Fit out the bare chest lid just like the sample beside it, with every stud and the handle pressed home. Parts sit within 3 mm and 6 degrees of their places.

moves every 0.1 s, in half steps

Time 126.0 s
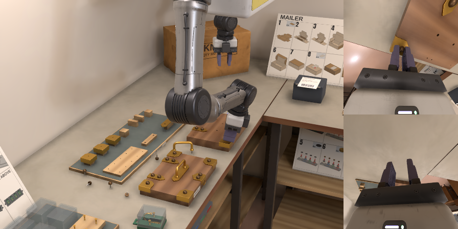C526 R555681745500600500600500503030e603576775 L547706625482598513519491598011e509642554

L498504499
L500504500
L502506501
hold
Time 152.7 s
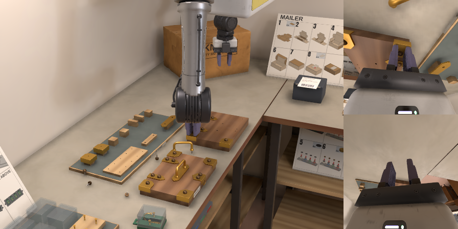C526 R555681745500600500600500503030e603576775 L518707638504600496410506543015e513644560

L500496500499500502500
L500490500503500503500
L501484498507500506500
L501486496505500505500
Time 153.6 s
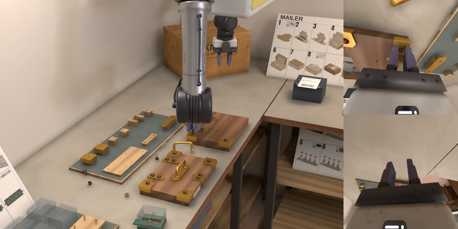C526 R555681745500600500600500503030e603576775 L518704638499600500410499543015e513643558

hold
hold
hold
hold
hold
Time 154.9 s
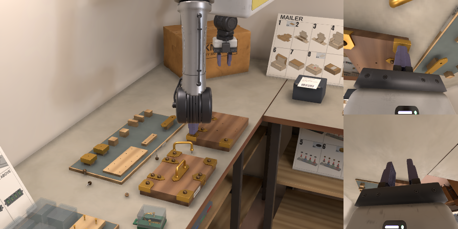C526 R555681745500600500600500503030e603576775 L518705638499600500410499543000e513643558

hold
hold
L500516500
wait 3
L499508502
L499498502
L494482500500504500500
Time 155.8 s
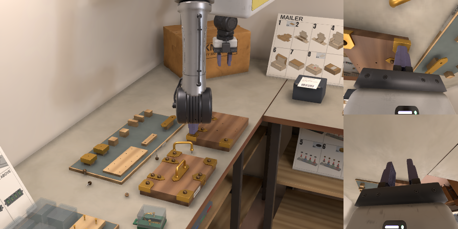C526 R555681745500600500600500503030e603576775 L518705638499600500410500543000e513644558

L485466496500510500540
L458468487500524500540
L433482478500538500540
L410492474500550500540
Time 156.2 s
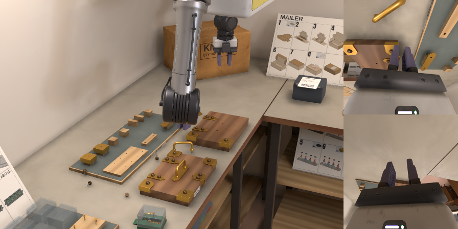C526 R555681745500600500600500503030e603576775 L507699635499600500421499561016e504642555

L400496472500558500540
L397498469500562500500
L397498469500560500500
L395500466500560500500
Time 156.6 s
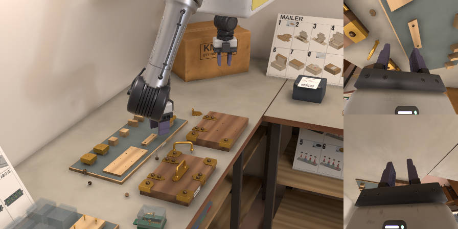C526 R555681745500600500600500503030e603576775 L485699629499600501455499589052e483635550

L395500466500560500500
L399500467500560500500
L400500470500560500500
L400502472500562500500
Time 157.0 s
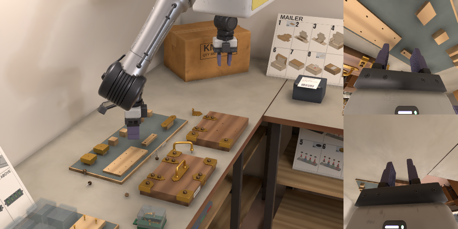C526 R555681745500600500600500503030e603576775 L464699622499600501498499600052e467624546

L398502471500560500500
L400500472500558500500
L412498475500554500500
L433498480500542500500
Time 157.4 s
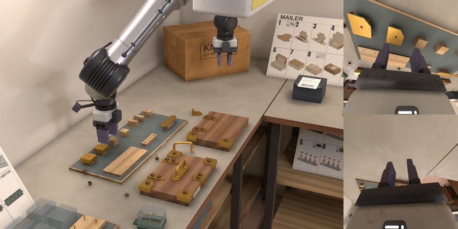C526 R555681745500600500600500503030e603576775 L443699616500600501539499592052e456615545

L458498487500526500500
L481500495500512500500
L494500498
L498500499
hold
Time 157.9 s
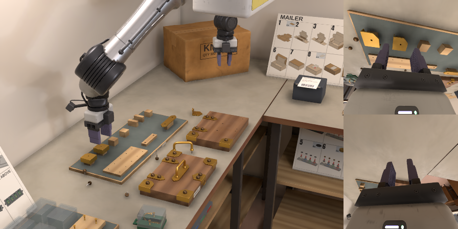C526 R555681745500600500600500503030e603576775 L439699615500600501546499589052e453612545

hold
hold
hold
L500506500
L498514499
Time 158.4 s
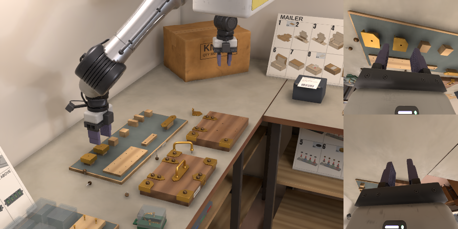C526 R555681745500600500600500503030e603576775 L439700615500600501546499589052e453612545

L498522499
L498528499
L500528500
L500522500
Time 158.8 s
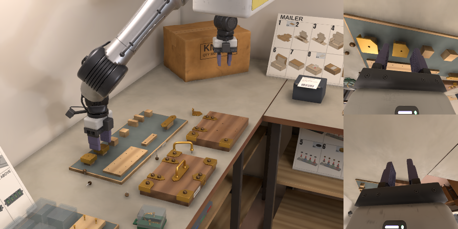C526 R555681745500600500600500503030e603576775 L439705615500600501546499589052e454615548

L500514500
L500508500
L500504500
hold
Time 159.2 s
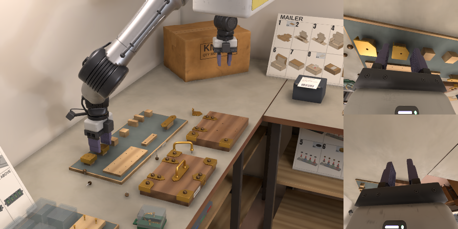C526 R555681745500600500600500503030e603576775 L439707615500600501546499589052e455616549

hold
L500500500500500500478
hold
hold
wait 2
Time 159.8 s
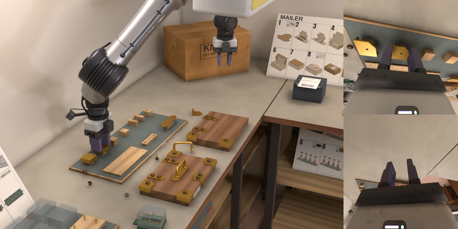C526 R555681745500600500600500503030e603576775 L439707615500600501546499589037e455616549

hold
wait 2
L501492498500500500490
L502484499
L506472502500496500500
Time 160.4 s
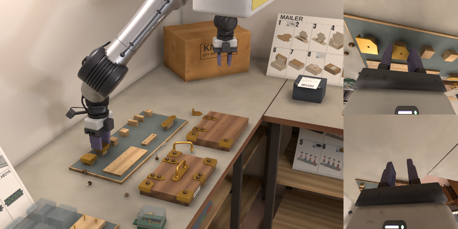C526 R555681745500600500600500503030e603576775 L439704615500600501546499589037e455615548

L516466508500494500500e505496487
L541472517500486500500
L565482527500478500500
L584490536500470500500
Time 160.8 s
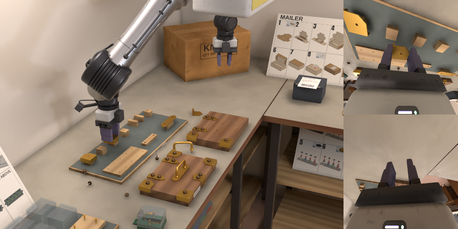C526 R555681745500600500600500503030e603576775 L449699619500600501534499594037e457616546

L591494540500466500500
L597498542500466500500
L598500544500466500500
L598500544500464500500
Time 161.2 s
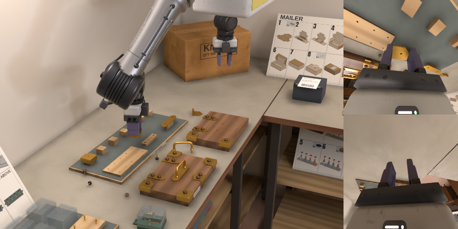C526 R555681745500600500600500503030e603576775 L470698628499600501509500600037e465625550

L598498542500464500500
L598498538501466498500
L596498536501466498500
L596498536500466500500
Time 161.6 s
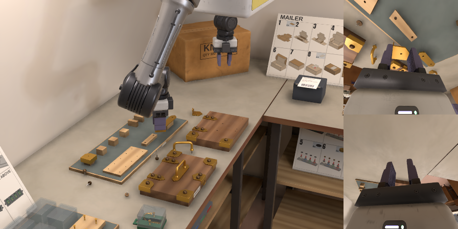C526 R555681745500600500600500503030e603576775 L490698636500600501483499598037e477634556

L596498537500466500500
L596500537500466500500
L595500539498464499500
L597498542498466499500
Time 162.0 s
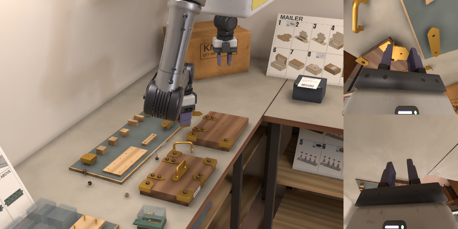C526 R555681745500600500600500503030e603576775 L511698644500600500458500591037e493642564

L598494544500466500500
L600494545502466501500
L598496542500466500500
L598498544500466500500
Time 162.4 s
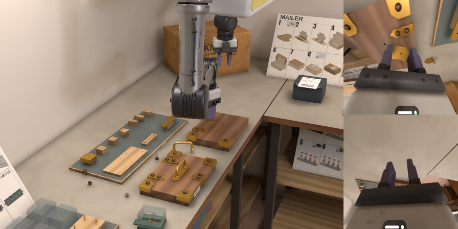C526 R555681745500600500600500503030e603576775 L532697654500600500436500577037e512647573

L596500544500466500500
L596498544500464500500
L597498542500464500500
L597498542500466500500
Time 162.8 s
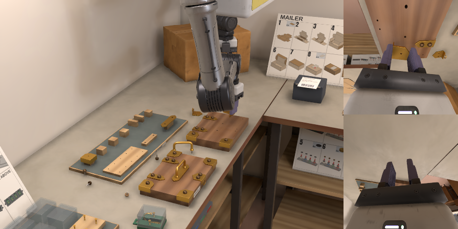C526 R555681745500600500600500503030e603576775 L553697663499600499418500558037e531646583

L591502538501470498500
L572512531502476499500
L550524523502482501500
L524526512500490500500
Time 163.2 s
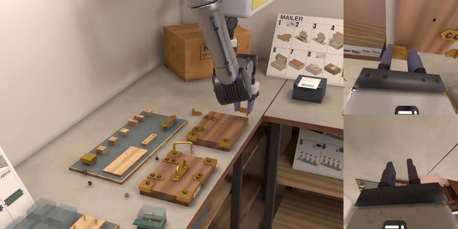C526 R555681745500600500600500503030e603576775 L567700669499600500410499543037e544643591

L507520506
L498512499
hold
hold
L500500500
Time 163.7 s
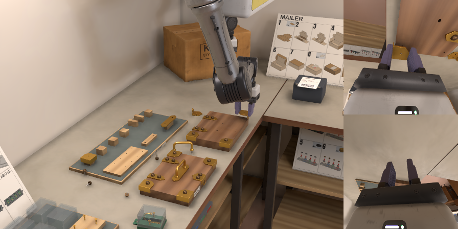C526 R555681745500600500600500503030e603576775 L567703669500600500410500543037e544643592

hold
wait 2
L500504500
L498510499
L498516499
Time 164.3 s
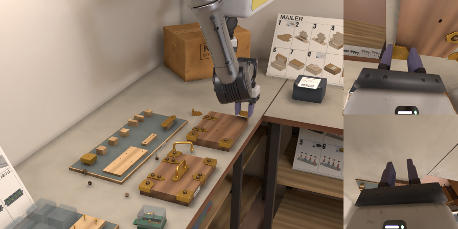C526 R555681745500600500600500503030e603576775 L567704669500600500410500543037e544643592

L498520499
L498516499500502500500
L496512499
hold
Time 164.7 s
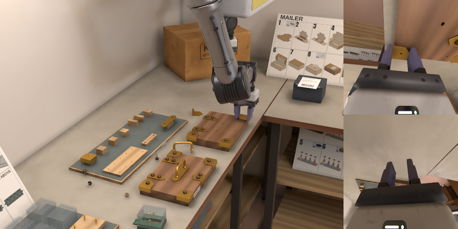C526 R555681745500600500600500503030e603576775 L566707669500600500410500544037e543643593

L498504499500500500514
L498502499500500500509
hold
hold
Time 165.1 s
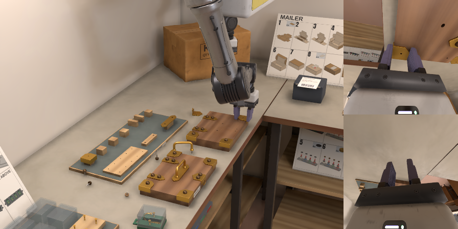C526 R555681745500600500600500503030e603576775 L566708669500600500410500544037e543643593

hold
hold
hold
hold
L502492499
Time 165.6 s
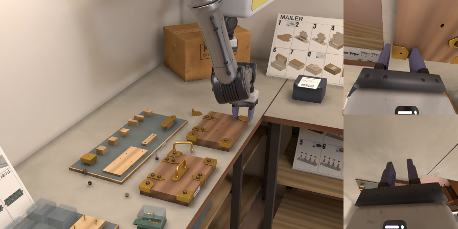C526 R555681745500600500600500503030e603576775 L566708669500600500410500544046e543643593

L499484498500500500480
L488474491
L472470482
L447478465
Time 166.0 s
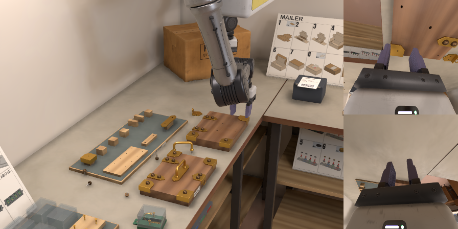C526 R555681745500600500600500503030e603576775 L562702666500600500410500544042e542644589

L425488454
L411496446
L405500444
L406504442
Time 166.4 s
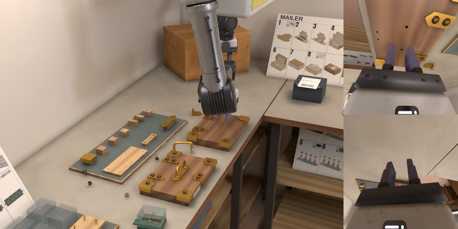C526 R555681745500600500600500503030e603576775 L543701655500600500410500544026e532646576

L408504441
L409500443
L409496445
L408498447
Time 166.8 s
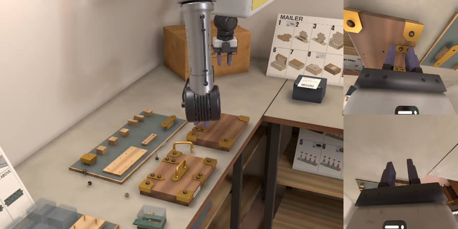C526 R555681745500600500600500503030e603576775 L523701643500600500410500544026e520645563

L407498445
L407498445
L405498444
L407500445
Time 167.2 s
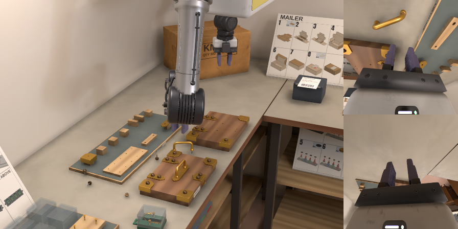C526 R555681745500600500600500503030e603576775 L503700631500600500410500544026e507641552

L406500447
L407500445
L409498443
L407498443
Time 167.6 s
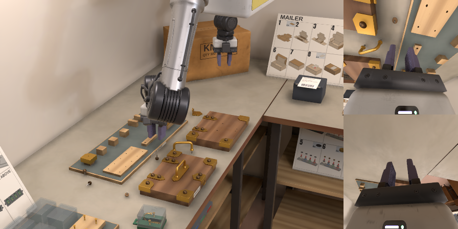C526 R555681745500600500600500503030e603576775 L484700619500600500410500544026e496634542

L405498444
L407496445
L409496445
L411496444
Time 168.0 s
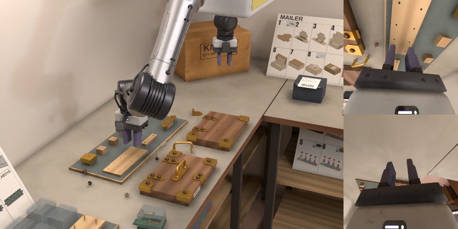C526 R555681745500600500600500503030e603576775 L464700607500600500410500544026e485626534

L411496444
L410496441
L409496439
L407496443
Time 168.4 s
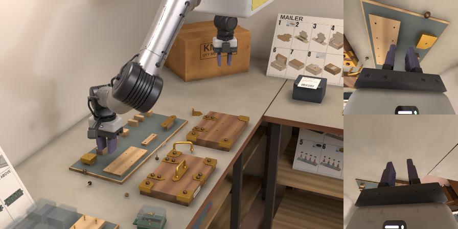C526 R555681745500600500600500503030e603576775 L444699595500600500410500544026e477618529

L412500448
L430512461
L450524470
L475528485
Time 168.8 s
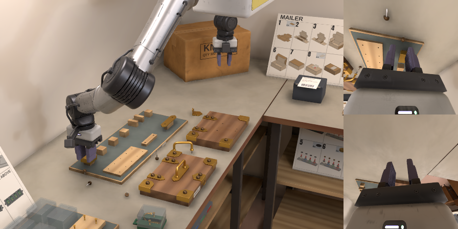C526 R555681745500600500600500503030e603576775 L431702587500600500410500544026e472615529

L491522496
L498514499
hold
hold
hold
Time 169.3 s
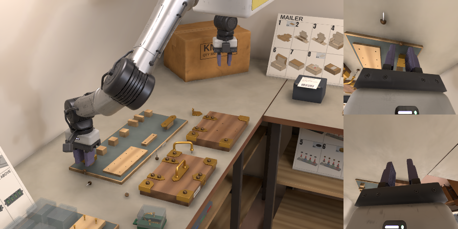C526 R555681745500600500600500503030e603576775 L430704587500600500410500544026e472616531

hold
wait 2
L500506500
L500514500
L502522501
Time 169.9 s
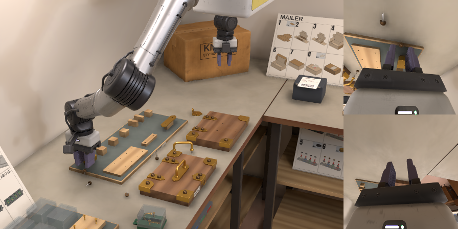C526 R555681745500600500600500503030e603576775 L430706587500600500410500544026e472617531

L502528501e512518511
L501528498
L500522500
L499512502
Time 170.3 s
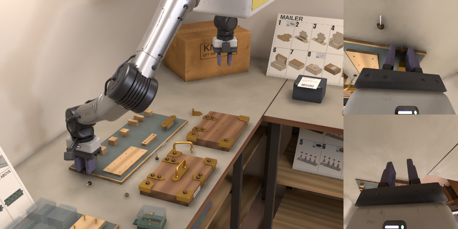C526 R555681745500600500600500503030e603576775 L430712587500600500410500544026e474620534

L500508500
L500504500
hold
L500500500500500500481
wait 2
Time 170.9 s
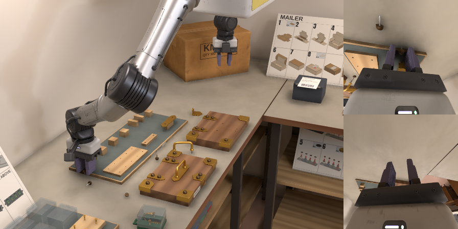C526 R555681745500600500600500503030e603576775 L430712587500600500410500544026e474621535

hold
hold
hold
hold
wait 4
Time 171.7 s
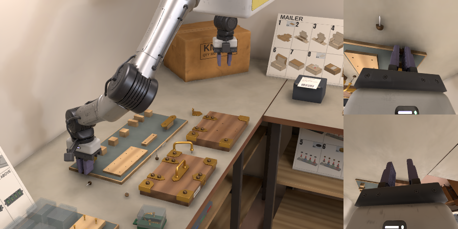C526 R555681745500600500600500503030e603576775 L430712587500600500410500544011e474621535

L500492500
L500482500
L498466501
L501456502
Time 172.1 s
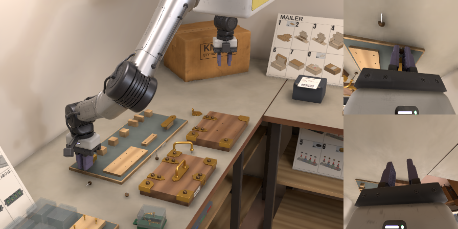C526 R555681745500600500600500503030e603576775 L430707587499600500410500544011e473619533

L514454510500502500500
L533462517500506500500
L557476534500512500500
L577490547500516500500
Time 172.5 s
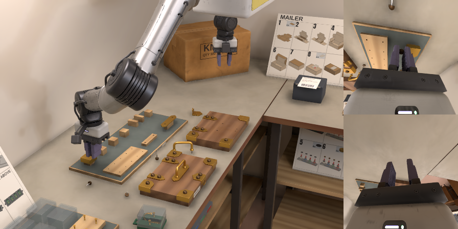C526 R555681745500600500600500503030e603576775 L439700592499600499413500550011e474616529

L587498556501518498500
L588500558501520498500
L589498556500520500500
L591496557500520500500
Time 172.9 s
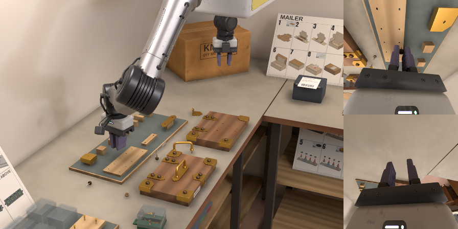C526 R555681745500600500600500503030e603576775 L458699604499600500421500561011e479621531

L593496555500520500500
L593494555500520500500
L594496553500520500500
L594498553501520498500
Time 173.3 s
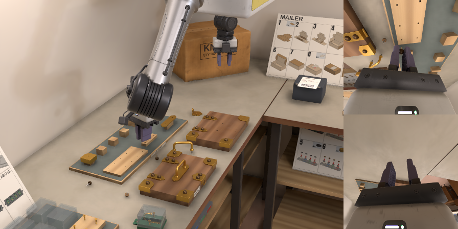C526 R555681745500600500600500503030e603576775 L478699616499600500431500573011e484628537

L593500555501520498500e540538537
L591498555500520500500
L593498555500520500500
L593498555500520500500
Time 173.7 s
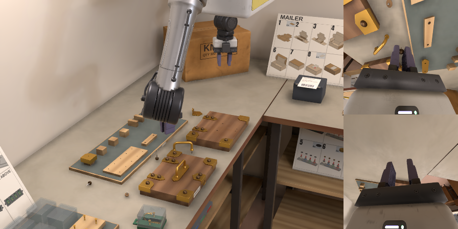C526 R555681745500600500600500503030e603576775 L498698627500600500443500582011e493636546

L594496553500520500500
L595494554500520500500
L595496556500520500500
L593498557500520500500
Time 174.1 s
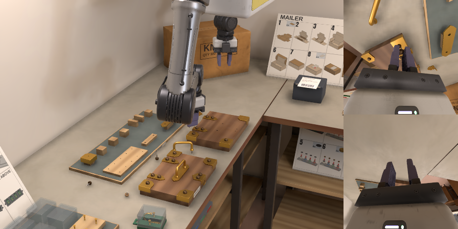C526 R555681745500600500600500503030e603576775 L518697639499600500456500590011e501642558

L592496559501520498500
L591494561501520498500
L592496559500520500500
L594496558500520500500
